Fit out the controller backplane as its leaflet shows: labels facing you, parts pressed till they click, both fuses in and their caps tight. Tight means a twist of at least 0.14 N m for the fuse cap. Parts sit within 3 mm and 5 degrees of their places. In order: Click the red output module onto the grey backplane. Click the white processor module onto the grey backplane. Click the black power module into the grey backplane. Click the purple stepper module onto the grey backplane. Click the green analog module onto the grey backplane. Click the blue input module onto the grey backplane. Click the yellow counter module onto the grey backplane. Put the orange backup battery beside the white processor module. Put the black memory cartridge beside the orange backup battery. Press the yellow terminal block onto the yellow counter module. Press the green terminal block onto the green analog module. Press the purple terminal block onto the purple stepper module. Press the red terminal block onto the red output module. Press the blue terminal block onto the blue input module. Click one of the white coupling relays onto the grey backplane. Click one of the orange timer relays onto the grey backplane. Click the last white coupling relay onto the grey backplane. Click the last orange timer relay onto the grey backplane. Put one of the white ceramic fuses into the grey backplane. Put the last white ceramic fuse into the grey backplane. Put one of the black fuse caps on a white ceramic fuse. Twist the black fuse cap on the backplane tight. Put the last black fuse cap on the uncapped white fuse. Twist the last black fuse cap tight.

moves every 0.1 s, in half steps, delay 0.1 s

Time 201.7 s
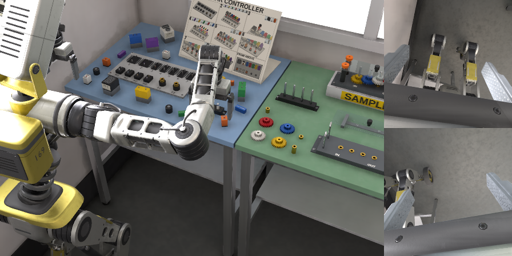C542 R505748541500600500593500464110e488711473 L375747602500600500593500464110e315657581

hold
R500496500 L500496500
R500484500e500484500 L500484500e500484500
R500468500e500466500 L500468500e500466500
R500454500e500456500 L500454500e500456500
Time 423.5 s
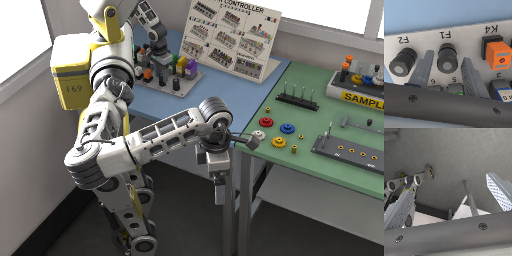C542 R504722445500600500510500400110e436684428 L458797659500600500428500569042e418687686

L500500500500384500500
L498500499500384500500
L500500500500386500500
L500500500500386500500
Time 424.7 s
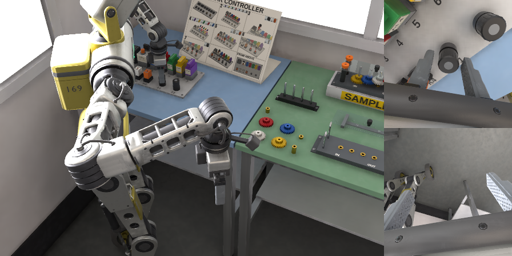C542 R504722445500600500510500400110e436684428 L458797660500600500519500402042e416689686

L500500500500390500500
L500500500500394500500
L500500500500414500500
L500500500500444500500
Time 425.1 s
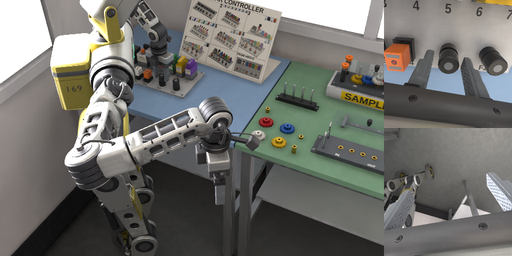C542 R504722445500600500510500400110e436684428 L458797659500600500584500446042e415690686

L500502500500470500460
L500500500500488500460
L500500500500498500467
hold
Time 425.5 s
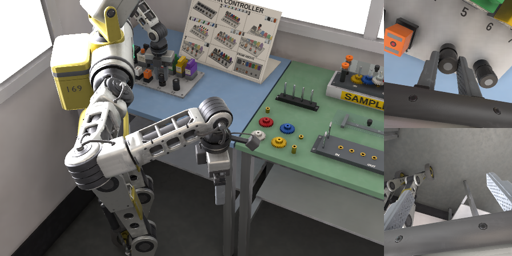C542 R504722445500600500510500400110e436684428 L458797659500600500596500472027e415690686

L498500499500516500500
L498500499500544500500
L498500499500572500500e496502500
L498500499500596500500
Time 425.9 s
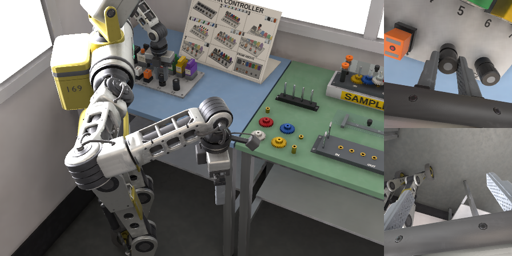C542 R504722445500600500510500400110e436684428 L458797659500600500591500458027e416690686

L498500499500610500500
L498500499500614500500
L498500499500616500500
L498500499500616500500
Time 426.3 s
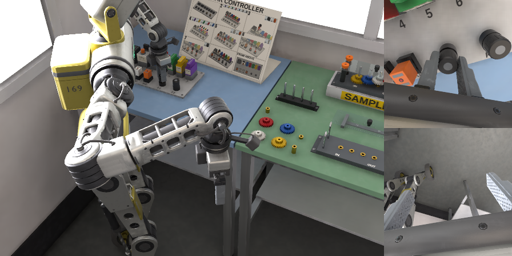C542 R504722445500600500510500400110e436684428 L458797659500600500538500407027e416690686

L497500501500616500500
L497500501500616500500
L497500501500614500500
L497500501499614502500
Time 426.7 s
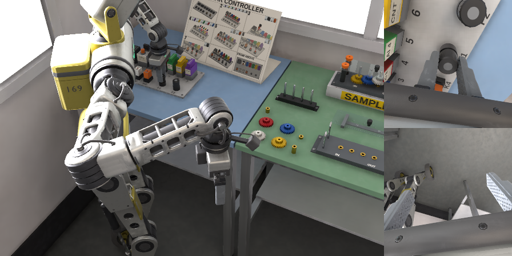C542 R504722445500600500510500400110e436684428 L458797659500600500455500411027e416689686

L497500501499616502500
L497500501500616500500e498502499
L497500501500614500500
L497500501500614500500
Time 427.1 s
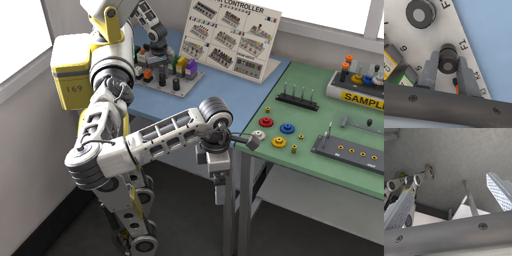C542 R504722445500600500510500400110e436684428 L458797659500600500403500474027e417688686

L497500501502616501500
L499500502502616501500
L499500502500616500500
L499500502500616500500
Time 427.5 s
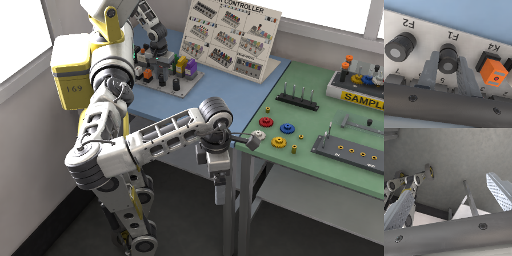C542 R504722445500600500510500400110e436684428 L458797659500600500416500555027e418688686

L499500502502614501500
L499500502502614501500
L499500502500612500500
L499500502500606500500
